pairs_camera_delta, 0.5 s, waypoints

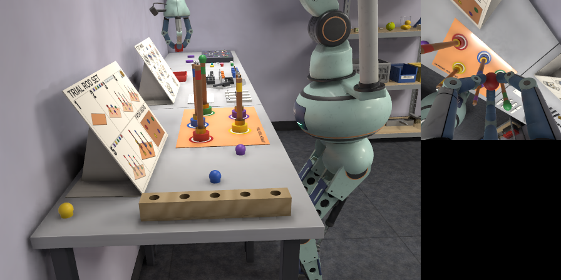R -110 -331 1277, 4 93 36, -18 -34 92, 23, tips 0 -18 145, 17 10 145, -18 10 146. Base. Camera 433, -4 -93 -35

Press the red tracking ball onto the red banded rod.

position x=+38 y=-3 z=-108 rotation rx=-0.1 ry=+0.3 rz=-0.6 grip=-14 thumb thumb_x=+0 thumb_y=+23 thumb_z=-13 index index_x=-30 index_y=-17 index_z=-23 middle middle_x=+31 middle_y=-17 middle_z=-23 | base forward=+0 left=+0 turn_left=+0.0
